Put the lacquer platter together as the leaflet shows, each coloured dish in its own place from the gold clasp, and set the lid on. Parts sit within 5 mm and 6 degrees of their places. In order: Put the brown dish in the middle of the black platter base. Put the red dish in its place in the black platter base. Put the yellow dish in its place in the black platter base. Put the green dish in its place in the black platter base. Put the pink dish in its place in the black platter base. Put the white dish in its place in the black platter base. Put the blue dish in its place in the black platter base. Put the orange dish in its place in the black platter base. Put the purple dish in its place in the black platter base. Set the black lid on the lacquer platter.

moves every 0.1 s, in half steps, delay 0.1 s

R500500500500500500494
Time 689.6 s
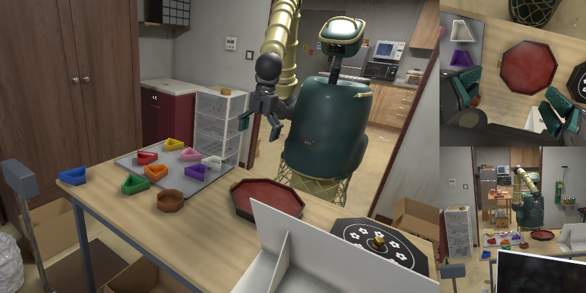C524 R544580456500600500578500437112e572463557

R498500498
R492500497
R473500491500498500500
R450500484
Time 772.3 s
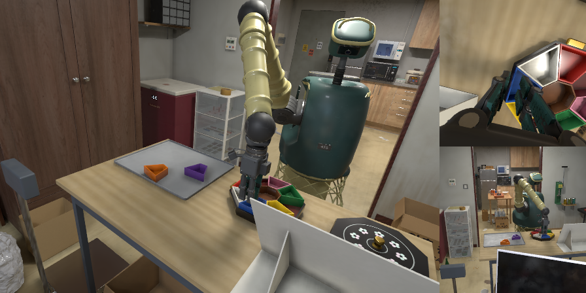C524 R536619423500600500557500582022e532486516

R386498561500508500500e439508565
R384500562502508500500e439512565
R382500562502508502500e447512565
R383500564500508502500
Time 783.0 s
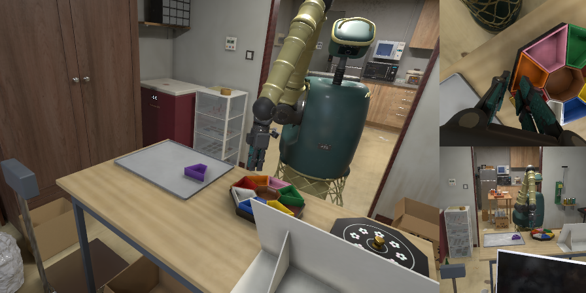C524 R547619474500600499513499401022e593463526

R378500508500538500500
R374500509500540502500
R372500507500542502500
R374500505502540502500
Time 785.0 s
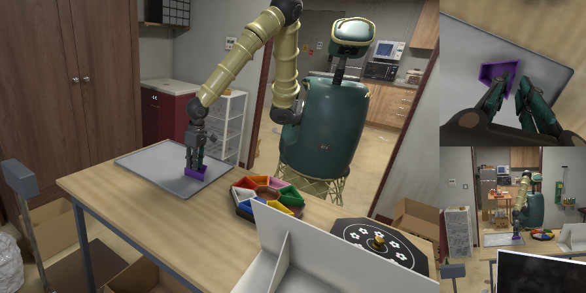C524 R488626478500600500451501413022e560477508

R500530500
R500524500
R502514500
hold
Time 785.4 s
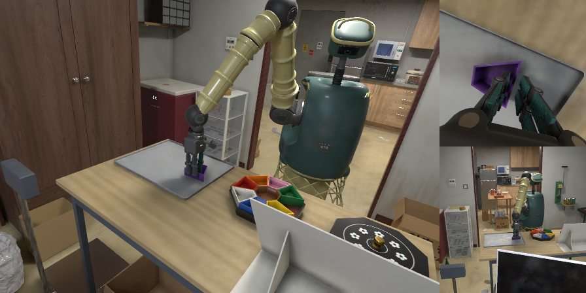C524 R488633478500600501451501413022e556480506

hold
R500500500500500502478
hold
hold
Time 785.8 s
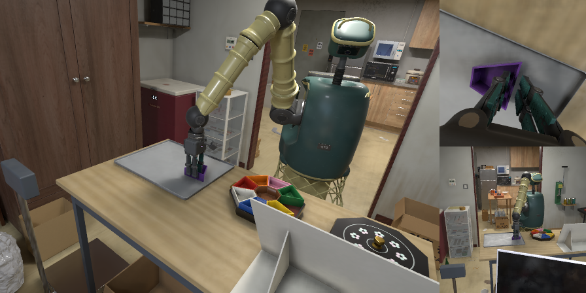C524 R488634478500600500451500413022e555480505

hold
hold
hold
R500490500
R500474502
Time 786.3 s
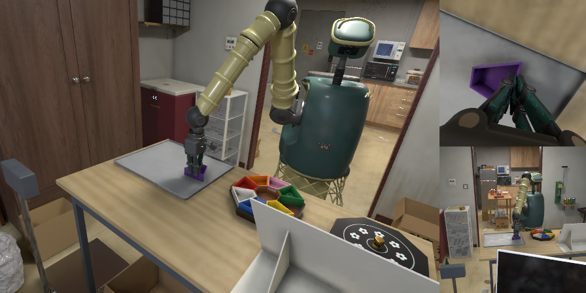C524 R488634478499600501451500413002e556480505

R502448502
R504424500
R511422495500496500500
R523436487500490500500
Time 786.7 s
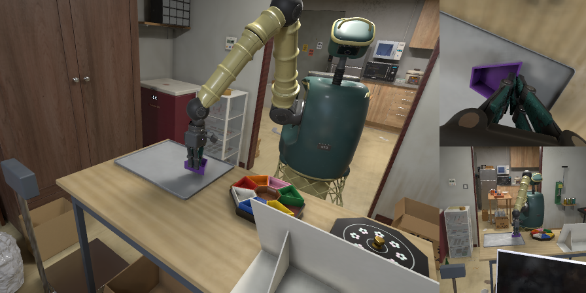C524 R488626478499600500451500413002e562476509

R548464476502480498500
R572486463502470498500
R593498451500460500500
R604498446498454500500
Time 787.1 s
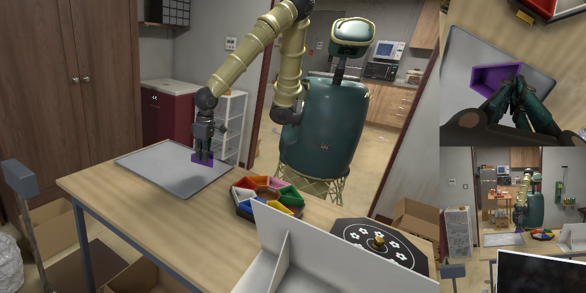C524 R498615473500600501464501407002e573471513

R610500445500450498500
R612500443500450498500
R612502441500452498500
R612500441500452498500
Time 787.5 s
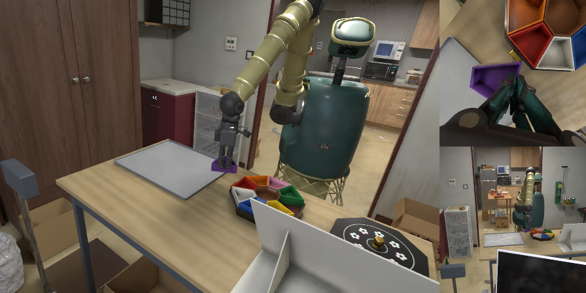C524 R521615461499600501499501400002e583469514

R610498441498450498500
R610500441498450498500
R610500441500452498500
R608502441500452498500
